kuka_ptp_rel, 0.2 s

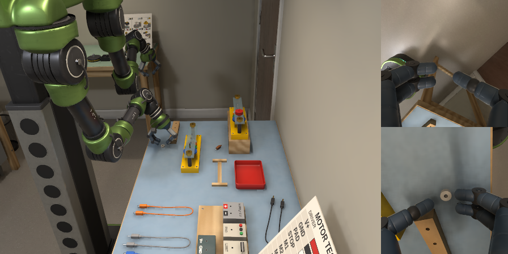R joints -80 15 84 -40 -95 -97, 237 239 18, 0 0 -100, -99 15 0, 28, tips 0 -23 130, 12 22 131, -12 22 131. L joints 95 22 94 35 -95 127, 100 759 142, 0 0 -100, 85 53 0, 22, tips 0 20 130, 12 -19 130, -12 -19 131. Torso joints 596. Base. Camera 499 -1005 851, -9 85 -51, 100 7 -5

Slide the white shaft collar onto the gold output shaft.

R: PTP_REL {A1 -0.01, A2 0.14, A3 -1.39, A4 -0.06, A5 0.79, A6 0.68}
R: GRIP(27.8)
L: GRIP(22.2)
